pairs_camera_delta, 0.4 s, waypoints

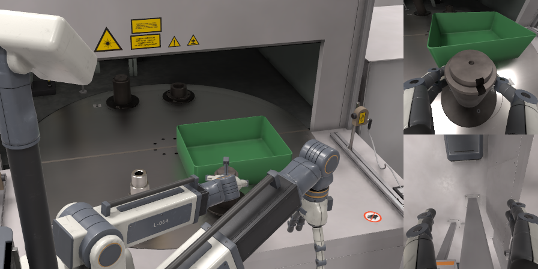R 248 262 1274, -1 87 49, -25 -48 84, 126, tips 0 -75 146, 12 74 147, -12 74 147. L 80 151 1756, 4 1 100, 100 4 -4, 71, tips 0 44 145, 12 -44 146, -12 -45 147. Camera 1113, 1 -87 -50

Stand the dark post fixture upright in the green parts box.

R: position x=+0 y=+0 z=-1 rotation rx=+0.1 ry=+0.0 rz=-0.1 | L: position x=-2 y=-3 z=-5 rotation rx=+0.2 ry=+0.0 rz=+0.0 grip=-15 thumb thumb_x=+0 thumb_y=-32 thumb_z=-7 index index_x=+0 index_y=+26 index_z=-4 middle middle_x=+0 middle_y=+26 middle_z=-4
